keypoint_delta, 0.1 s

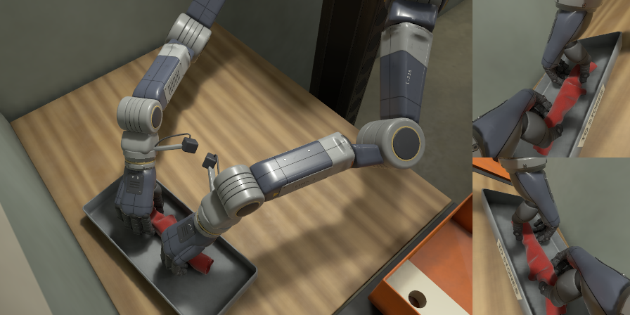R -214 732 368, 0 100 0, -19 0 -98, 24, tips 23 29 123, 21 72 126, 4 63 125, -13 60 121, -28 62 109. L -133 733 292, 0 100 0, 96 0 27, 23, tips 22 -29 123, 20 -72 126, 4 -63 125, -12 -61 122, -27 -63 110. Base. Camera 1574, -4 81 58, 100 5 0

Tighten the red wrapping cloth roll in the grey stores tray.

R500500501497500485503500514t495528489i500474493m501491497r500498500l500497500 L501499500485500495514500504t497474490i500523494m501509497r500502500l500503500
